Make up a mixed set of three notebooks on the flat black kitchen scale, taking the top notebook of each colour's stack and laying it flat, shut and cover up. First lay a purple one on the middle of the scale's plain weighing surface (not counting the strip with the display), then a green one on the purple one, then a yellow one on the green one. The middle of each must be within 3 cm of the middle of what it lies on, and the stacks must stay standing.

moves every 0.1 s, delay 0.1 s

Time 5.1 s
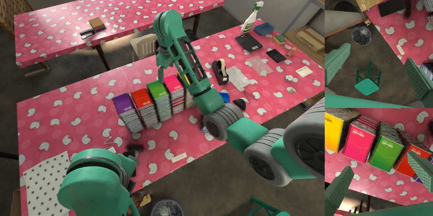C564 R504643366500600500457500410104e551616293 L472630248500600500543500590104e512603170

hold
B499498503
B495493511
B489486523
B484478536
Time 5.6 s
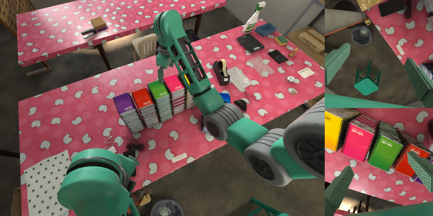C564 R504644366500600500457500410104e551616292 L472630248500600500543500590104e511603170

B480471547
B476465557
B472459565
B469454573
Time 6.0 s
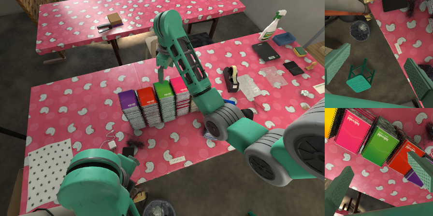C564 R504643366500600500457500410104e551616291 L472630248500600500543500590104e509603170

B467451578
B467449581
B467448582
B467448583
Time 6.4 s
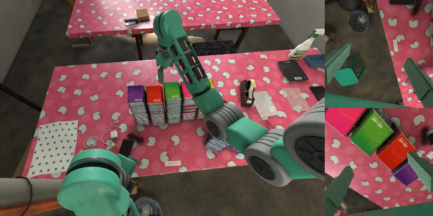C564 R504644366500600500457500410104e551616291 L472630248500600500543500590104e508603170

B467449582
B468452577
B470456571
B474461563
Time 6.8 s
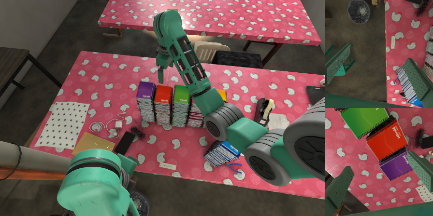C564 R504643366500600500457500410104e551616291 L472630248500600500543500590104e509603170

B477466556
B481472545
B485479534
B490487522
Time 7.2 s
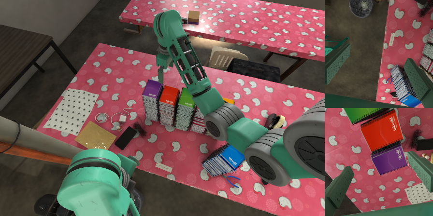C564 R504644366500600500457500410104e551616292 L472630248500600500543500590104e510603170

B495494510
hold
hold
hold
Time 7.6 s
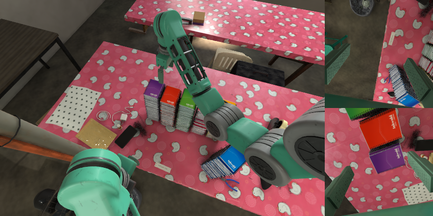C564 R504643366500600500457500410104e551616293 L472630248500600500543500590104e512603170

hold
hold
R499498501500496500490
R498496503500492500500
R497493504500488500500
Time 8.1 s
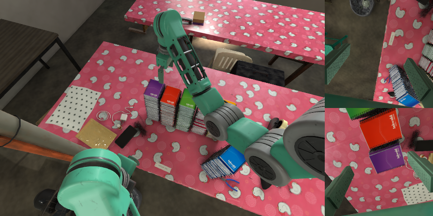C564 R504643366500600500459500409104e551616293 L472630248500600500543500590104e512603170

R496492505500485500500
R495490506500482500500
R495490507500480500500
R495489507500480500500
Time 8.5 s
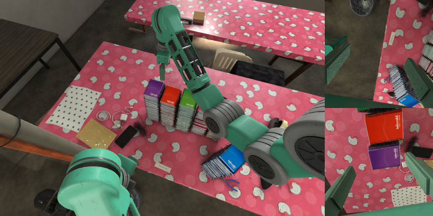C564 R502640368500600500479500402094e550613294 L472630248500600500543500590104e512603170

R495489506500480500500
R495489506500480500500
R495489507500480500500
R495489507500480500500
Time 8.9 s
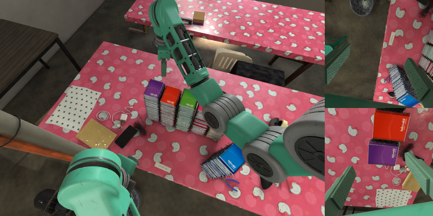C564 R500636371500600500506500400094e548608297 L472630248500600500543500590104e512603170

R495489506500480500500
R495489506501480500500
R495489506501480500500
R495490507500480500500
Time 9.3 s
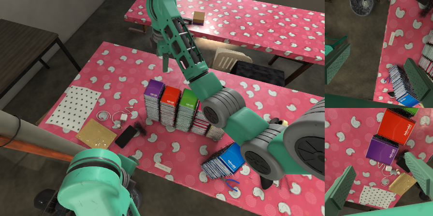C564 R498632373500600500532500405094e547603299 L472630248500600500543500590104e512603170

R495489507500480501500
R495489507500480500500
R495489506500480500500
R495489507500480500500
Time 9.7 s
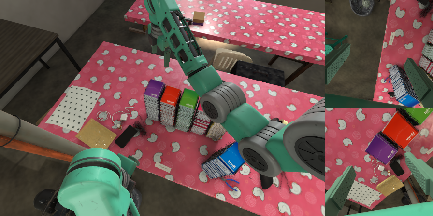C564 R497628376500600500556500417094e545599302 L472630248500600500543500590104e512603170

R495490507500480500500
R495489507500480500500
R494489506500479500500
R495489506500480500500
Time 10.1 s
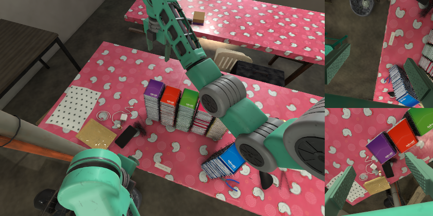C564 R495623378500600500576500435094e543593304 L472630248500600500543500590104e512603170

R495489506500480500500
R495489506500482500500
R496491506500483501500
R497493504500486501500
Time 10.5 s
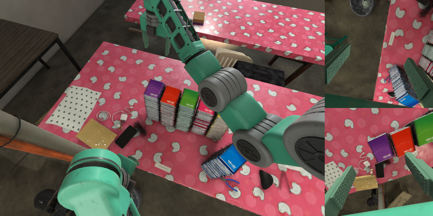C564 R493619381500600500590500457094e542588306 L472630248500600500543500590104e512603170

R498495503500490500500
R498497502500494500500
hold
hold
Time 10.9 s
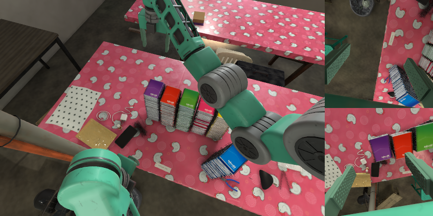C564 R492618382500600500595500469094e541586307 L472630248500600500543500590104e512603170

hold
hold
R500503500e500504499 L500504500e500504500
R500510500e500510499 L500510500e500510500
R500518500e500518499 L500518500e500518500
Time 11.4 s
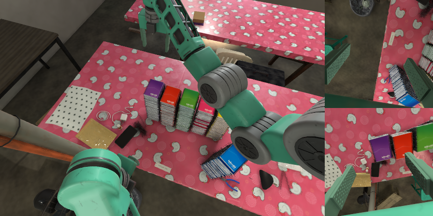C564 R492618382500600500595500469094e541585308 L472630248500600500543500590104e512602170

R500524500e500524499 L500523500e500523500
R500529500e500529499 L500529500e500529500
R500531500e500530499 L500531500e500530500
R500529500e500528499 L500530500e500529500
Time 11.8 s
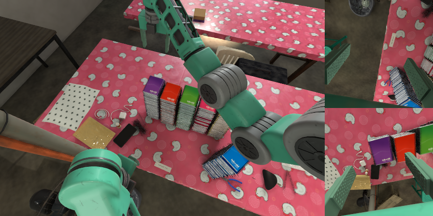C564 R492619382500600500595500469094e541585307 L472631248500600500543500590104e512602170

R500525500e500525499 L500525500e500525500
R500523500e500524499 L500523500e500523500
R500524500e500525499 L500524500e500524500
R500525500e500525500 L500526500e500525500
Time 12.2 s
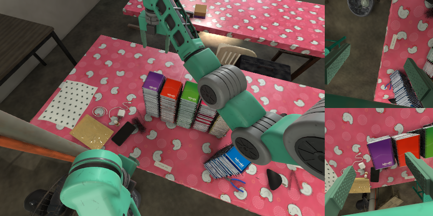C564 R492619382500600500595500469094e541586307 L472632248500600500543500590104e512603170

R500524500e500524500 L500525500e500525500
R500523500e500524499 L500523500e500524500
R500524500e500524499 L500523500e500524500
R500522500e500522500 L500521500e500521500
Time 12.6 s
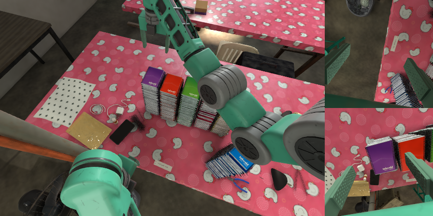C564 R492619382500600500595500469094e541586307 L472632248500600500543500590104e512603170

R500516500e499518501 L500516500e499517501
Re499510501 Le499509501
hold
R500500500
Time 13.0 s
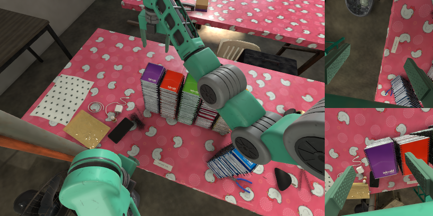C564 R492618382500600500595500469094e541587308 L472631248500600500543500590104e512604170

hold
hold
hold
R497504493
R493509485
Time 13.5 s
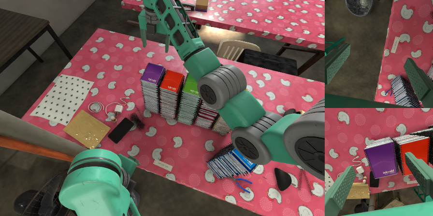C564 R492619382500600500595500469094e541587308 L472631248500600500543500590104e512604170

R489516477
R488521474501500499500
R489531476
R491540481
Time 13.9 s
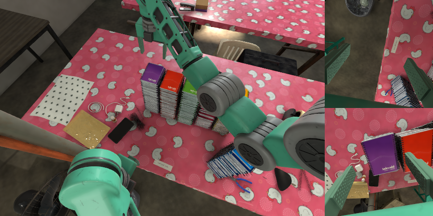C564 R488623375500600500595500469094e541592303 L472631248500600500543500590104e512604170

R495544490
R498540496
R500532500
R500526500
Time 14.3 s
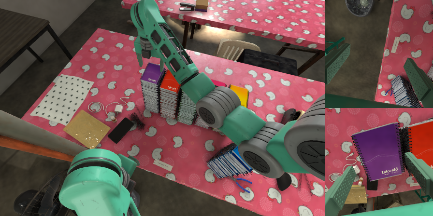C564 R486639370501600500595499469094e542602298 L472631248500600500543500590104e512604170

R500519500
R500512500
R500506500
hold
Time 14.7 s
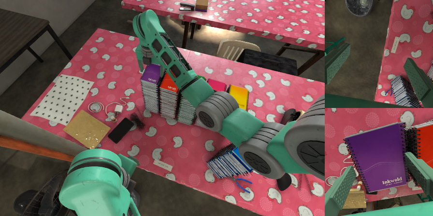C564 R486646370501600500595500469094e543606298 L472631248500600500543500590104e512604170

hold
R500500500500500500487
hold
hold
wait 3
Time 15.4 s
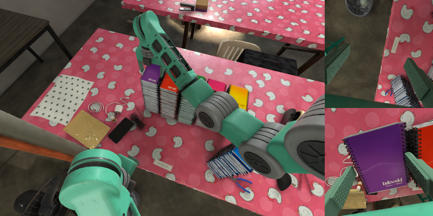C564 R486647370501600500595499469092e543606297 L472631248500600500543500590104e512604170

hold
hold
hold
hold
R500493500
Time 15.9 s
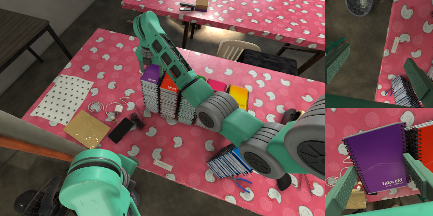C564 R486647370501600500595499469086e543606297 L472631248500600500543500590104e512604170

R500485500
R500473501500500501500
R500467501
R500467500
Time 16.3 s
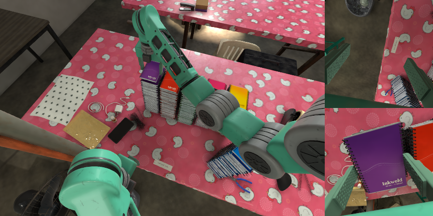C564 R486640370500600500595500469086e543604298 L472631248500600500543500590104e512604170

R500475500
R500486499
R500494500
hold
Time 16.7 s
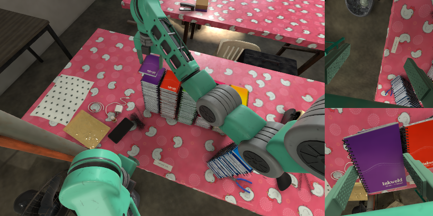C564 R486632370500600500595500468086e542599299 L472631248500600500543500590104e512604170

hold
hold
B499499499
B495496495
B488492490
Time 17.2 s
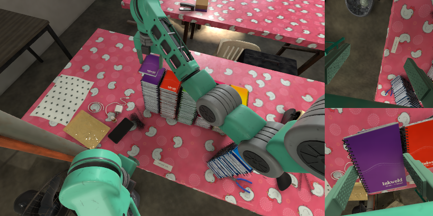C564 R486632370500600500595500469086e541599299 L472631248500600500543500590104e512604170

B480487484
B473482478
B466478473
B460475469
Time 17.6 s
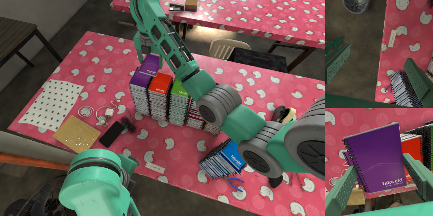C564 R486632370500600500595500469086e539599299 L472631248500600500543500590104e511604170

B455471464
B450468460
B446466457
B443464455
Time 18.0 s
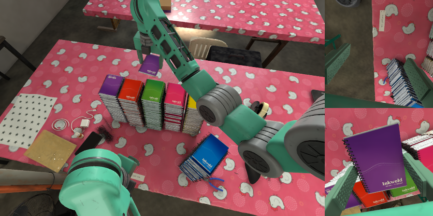C564 R486632370500600500595500469086e537599298 L472631248500600500543500590104e510604169

B439462452
B437461450
B437461450
B436460449
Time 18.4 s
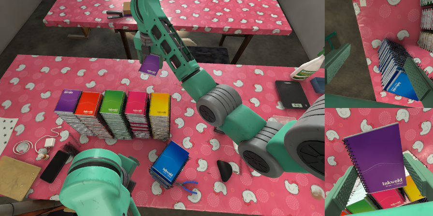C564 R486632370500600500595500469086e536599298 L472631248500600500543500590104e509604169

B436461450
B436461450
B438463451
B442464454
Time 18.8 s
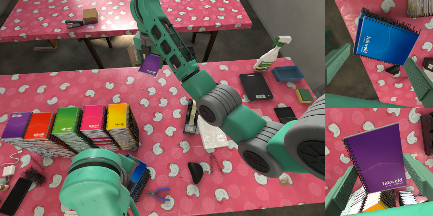C564 R486632370500600500595500469086e536599298 L472631248500600500543500590104e509604169

B447467457
B451468460
B455472464
B460474468
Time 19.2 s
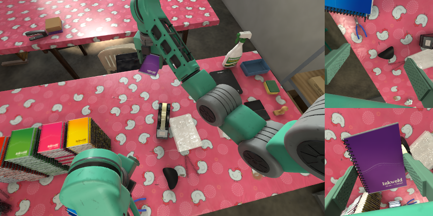C564 R486632370500600500595500469086e538599299 L472631248500600500543500590104e510604169

B467479474
B473482478
B480487484
B487491489
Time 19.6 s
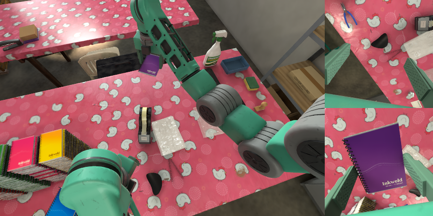C564 R486632370500600500595500469086e540599299 L472631248500600500543500590104e511604170

B494496495
hold
hold
hold
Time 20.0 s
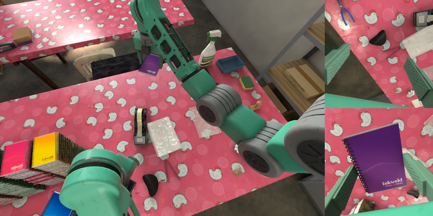C564 R486632370500600500595500469086e542599299 L472631248500600500543500590104e512604170

hold
R509502508500503500500
R518505516500507500500
R529507525500511500500
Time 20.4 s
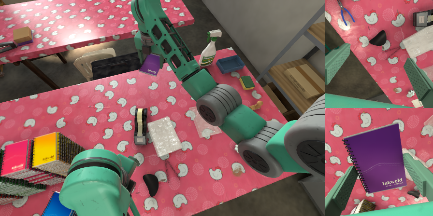C564 R488632371500600500594500466086e542599299 L472631248500600500543500590104e512604170

R536508530500514500500
R544510533500516500500
R548511534500517500500
R552512533500517500500
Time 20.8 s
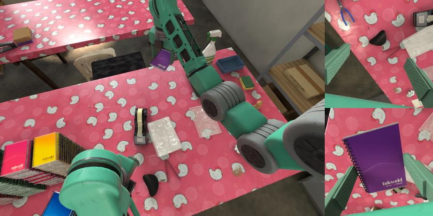C564 R502636383500600500586500450086e546600304 L472631248500600500543500590104e512604170

R553512532501517500500
R555511530501517500500
R556512527500518500500
R557511524500518500500
